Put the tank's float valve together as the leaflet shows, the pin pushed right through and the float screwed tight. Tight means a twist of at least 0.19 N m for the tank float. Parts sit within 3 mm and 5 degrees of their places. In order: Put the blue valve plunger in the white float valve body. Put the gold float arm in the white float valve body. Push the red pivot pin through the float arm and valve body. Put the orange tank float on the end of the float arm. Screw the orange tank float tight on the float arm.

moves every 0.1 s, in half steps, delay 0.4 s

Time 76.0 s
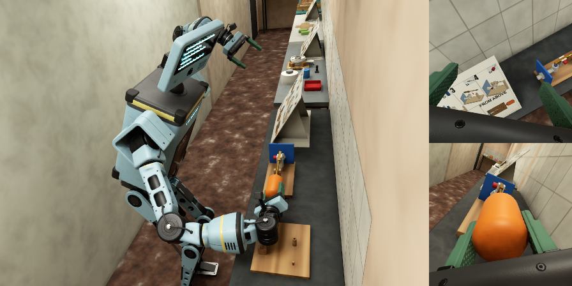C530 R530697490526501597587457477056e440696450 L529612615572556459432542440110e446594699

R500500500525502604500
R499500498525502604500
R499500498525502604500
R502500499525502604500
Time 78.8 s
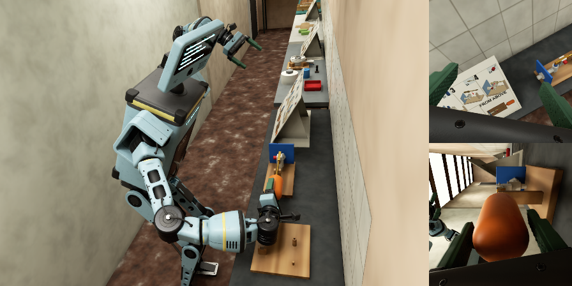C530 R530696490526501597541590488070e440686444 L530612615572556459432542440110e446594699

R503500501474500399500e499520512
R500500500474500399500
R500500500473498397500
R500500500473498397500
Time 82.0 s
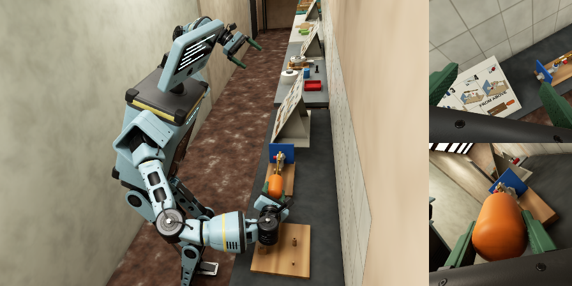C530 R530696490525501597569570482056e441688445 L529612615572556459432542440110e446594699

R502500499525502604500
R501500497525502604500
R501502497520502580500
R501502497508502537500
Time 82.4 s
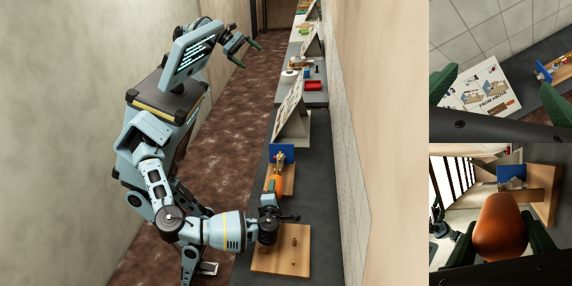C530 R530696490525500597497600500056e441684443 L529612615572556459432542440110e446595699

R501502497500502509500
hold
hold
R502500499498502501514
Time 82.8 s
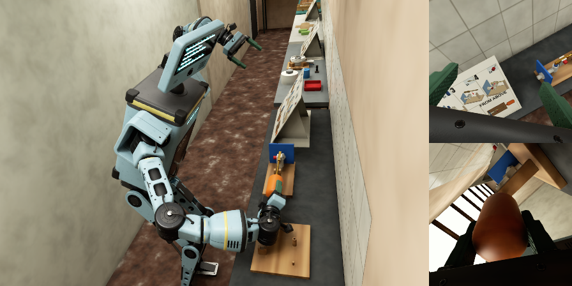C530 R530696490525500597445582514056e442681442 L529612615572556459432542440110e446595699

hold
hold
hold
R498500501495500482500
R499500503486500451500e498502501
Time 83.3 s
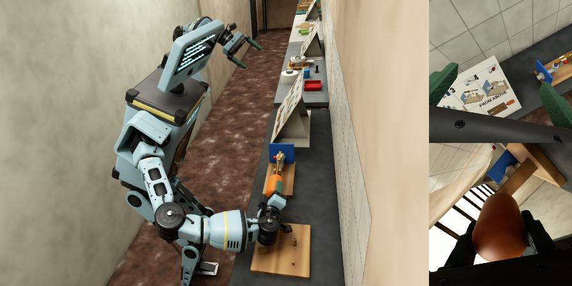C530 R531696490525500597445582515062e442681442 L529612615572556459432542440110e446595699

R501502502482500431500
R501500502480500424500
R501502502484500440500
R501498502494500471500
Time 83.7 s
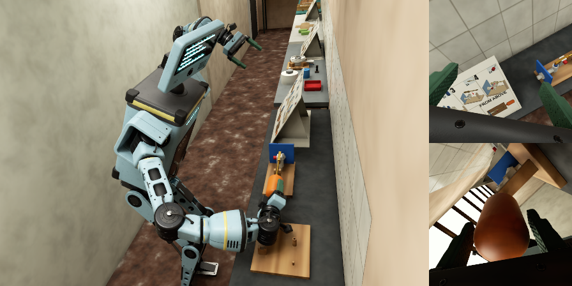C530 R531696490526500597449585513070e441681442 L530612615572556459432542440110e446595699

hold
R500500500500500500500
R500500500500500500472
hold
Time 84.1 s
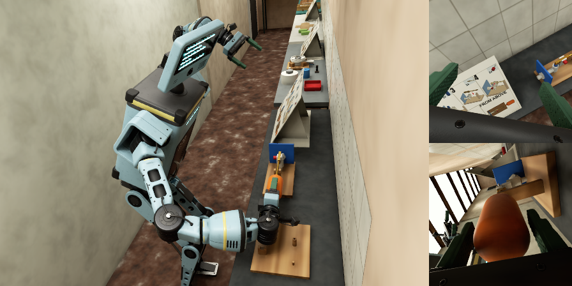C530 R531696491526501597499600499070e441684443 L530612615572556459432542440110e446594699

hold
hold
hold
hold
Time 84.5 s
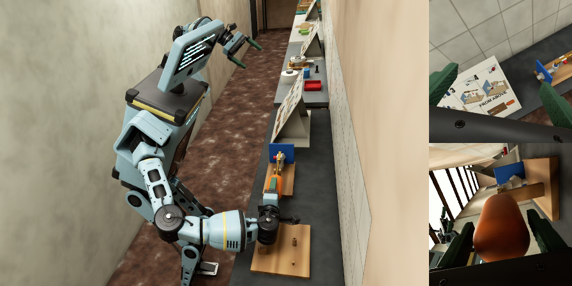C530 R531696491526501597501600499061e441684443 L530612615572556459432542440110e446594699

R500500500503500519500
R500500500513500550500
R498500501518500569500
R498500501520500576500
R500500500516500560500
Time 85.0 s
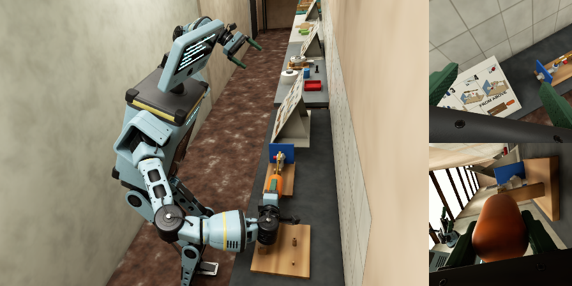C530 R531696491526501597498600500056e441683443 L530612615572556459432542440110e446594699

R500500500508498528500
hold
R498500501500500500500
hold
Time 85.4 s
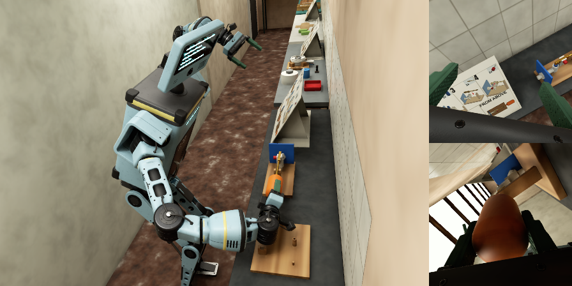C530 R531696491526501596451586513056e441681442 L530612615572556459432542440110e446594699

hold
hold
R500498500500498500514
hold
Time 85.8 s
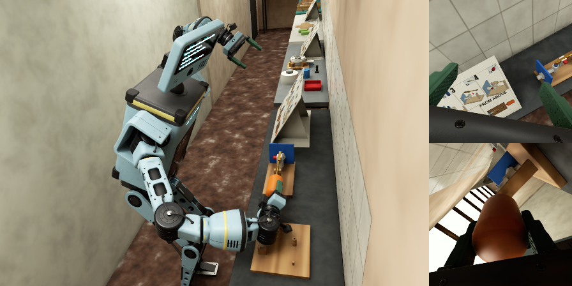C530 R531696491526501596445582514056e441681441 L530612615572556459432542440110e446594699

hold
hold
R500502500495500482500
R500500500488500452500e498504501
R500500500482500431500
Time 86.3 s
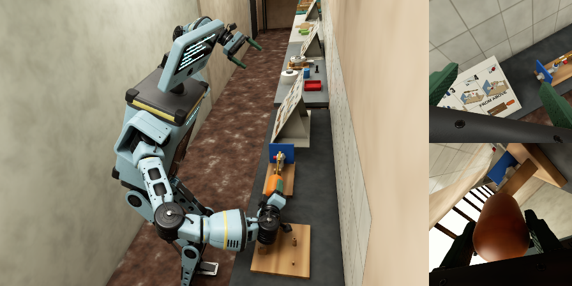C530 R531696491526501597445582514070e441681442 L530612615572556459432542440110e446594699

R500500500480500423500
R500500500484500440500
R500500500494500471500
hold
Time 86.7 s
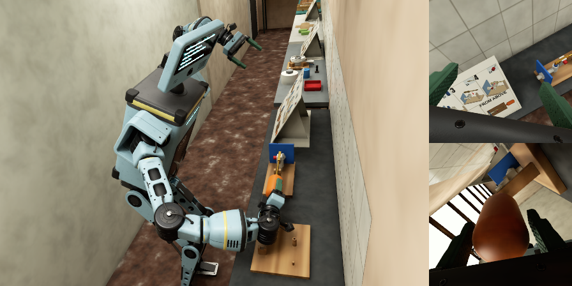C530 R531696491526501597466594508070e441682442 L530612615572556459432542440110e446594699

hold
R500500500500500500472
hold
hold
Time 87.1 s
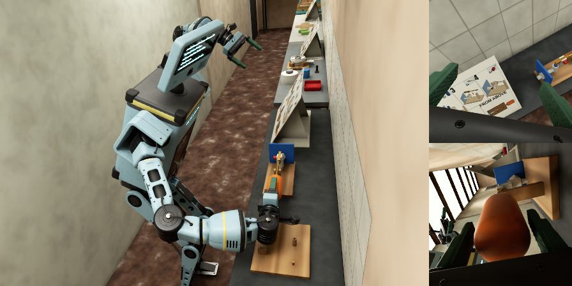C530 R530696491526501597501600499070e441684443 L529612615572556459432542440110e446594699

hold
R500498500503500519500
R500498500513500550500
R500500500518500569500
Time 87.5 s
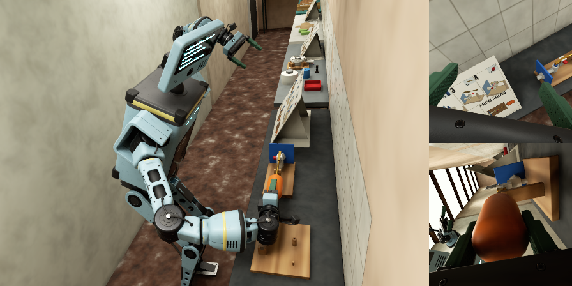C530 R530696491526501597501600499056e441684443 L530612615572556459432542440110e446594699

R500500500520500577500
R500500500516500560500
R500500500508500528500
R500500500502500508500
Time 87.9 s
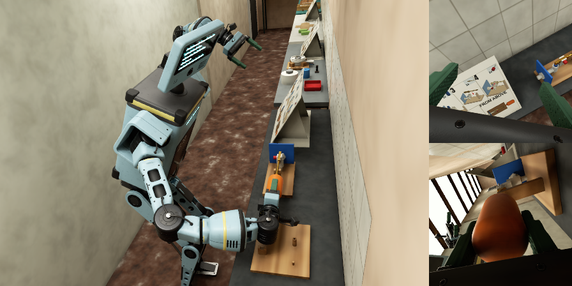C530 R531696491526501597476597506056e441682442 L530612615572556459432542440110e446594699

hold
hold
R500500500501500502514
hold
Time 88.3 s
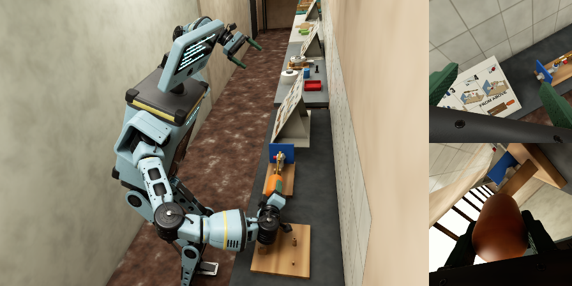C530 R531696491526501597445583514056e441680441 L529612615572556459432542440110e446594699

hold
hold
R500500500495500482500
R500500500487500450500
R501500502482498431500e500508504
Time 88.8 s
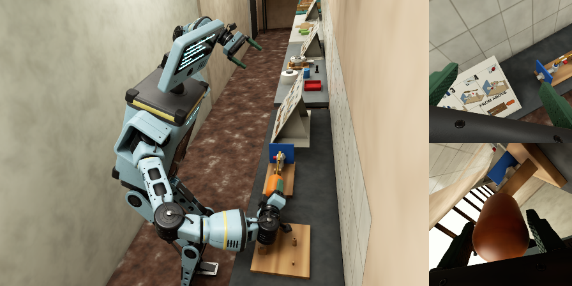C530 R531696491526501597445582514070e441681441 L530612615572556459432542440110e446594699

R501500502480500424500
R502500499484500440500
R500502500492500472500
R500500500498500492500
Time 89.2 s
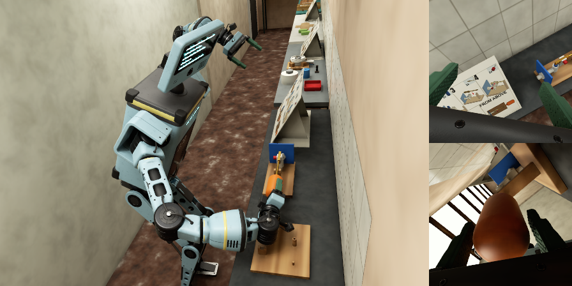C530 R530696491526501597466594508070e441682442 L529612615572556459432542440110e446594699

hold
R500500500501500502472
hold
R500500500500500500500
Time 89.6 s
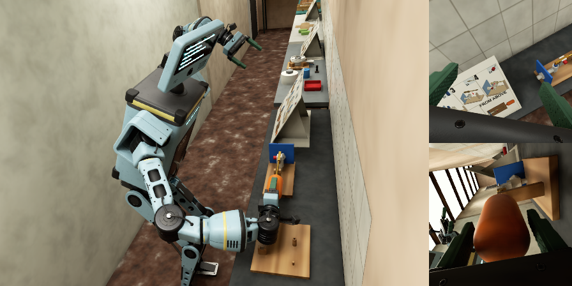C530 R531696491526501597500600499070e441683443 L530612615572556459432542440110e446594699

hold
R500498500505500518500
R500500500513500550500
R500500500518500569500
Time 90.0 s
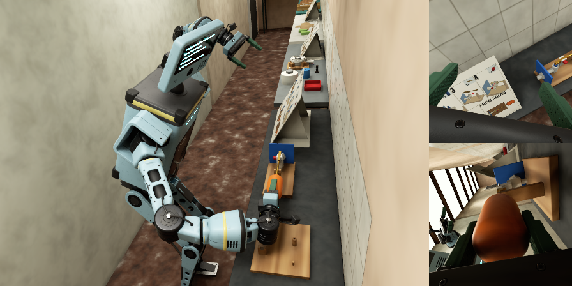C530 R531696491526501597500600499056e441684443 L530612615572556459432542440110e446594699

R500500500520500577500
R500500500517500561500
R498500501510500536500
R500500500503500514500
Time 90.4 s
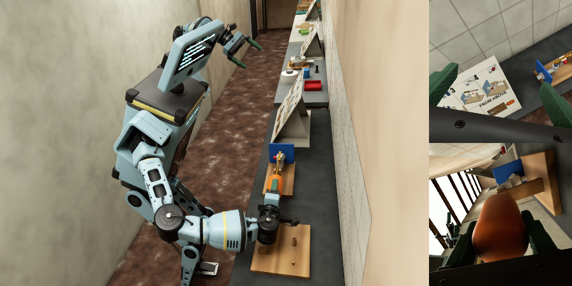C530 R531696491526501597477597506056e441682442 L530612615572556459432542440110e446594699

R500500500
hold
R500500500502500504528
hold
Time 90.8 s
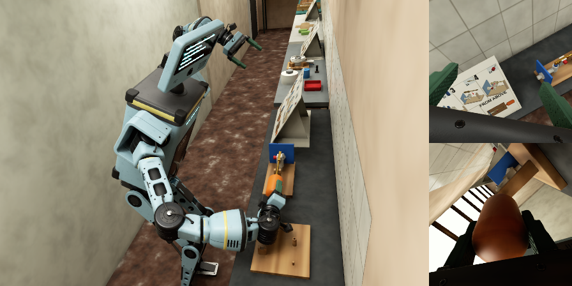C530 R531696491526501597446583514056e441681442 L529612615572556459432542440110e446594699

hold
hold
hold
hold
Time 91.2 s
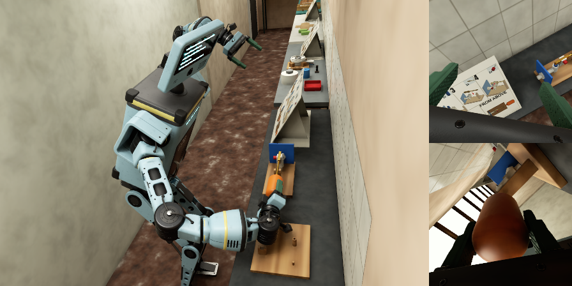C530 R531696491526500597445582514075e441681442 L530612615572556459432542440110e446594699

R500500500492500477500
R500500500482500435500
R500500500476500407500e498514505
R500500500474498399500
R500500500473498397500
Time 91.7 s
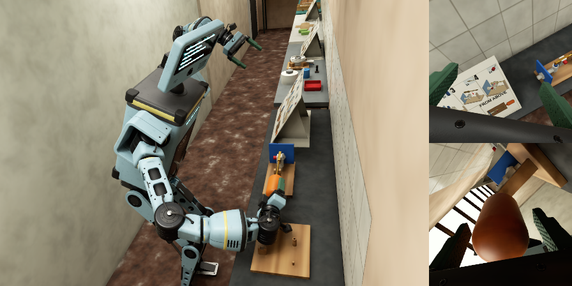C530 R531696491526501597451586513084e441681442 L530612615572556459432542440110e446594699

R501502502473500397500
R495500487480500420500
R489498463491500462500
R485496438496500493500
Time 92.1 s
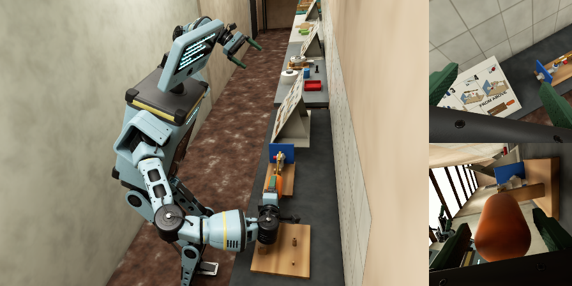C530 R531696491526501597512599495084e441683443 L529612615572556459432542440110e446594699

R480492423496500502500
R473478424488500504500
R470462434476498506500
R469456446470498507500
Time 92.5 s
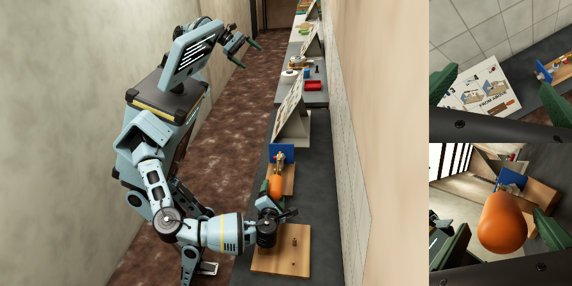C530 R529696483526502596555582484084e439686443 L529612615572556459432542440110e446594699

R473462458474500507500
R484476474483500507500
R494490489492500502500
hold
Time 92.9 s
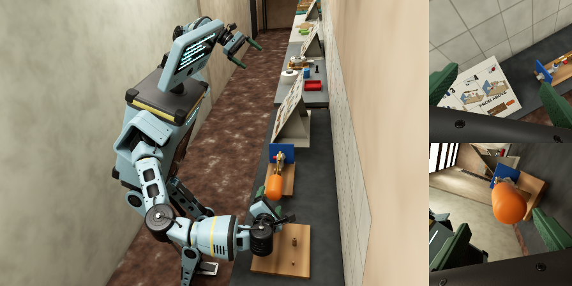C530 R522689468525517595552580471084e435676438 L529612615572556459432542440110e446594699

hold
hold
hold
hold
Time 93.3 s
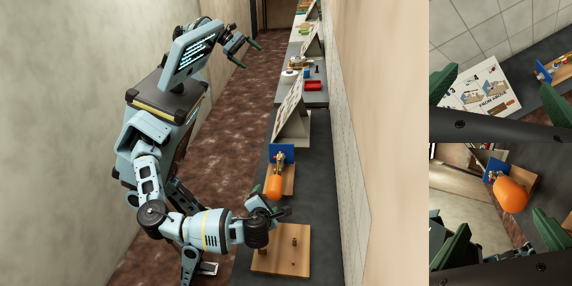C530 R520686465525525593550579465084e433673436 L530612615572556459432542440110e446594699

hold
hold
hold
hold
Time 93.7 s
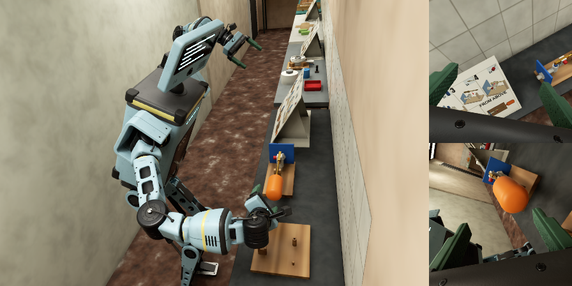C530 R520686465525525593550579465084e433673436 L529612615572556459432542440110e446594699

hold
hold
hold
hold
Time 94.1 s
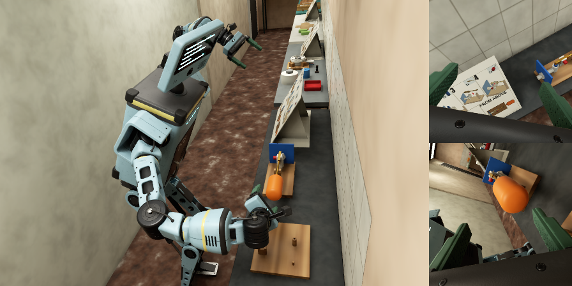C530 R520686465525525593550579465084e433673436 L530612615572556459432542440110e446594699

done
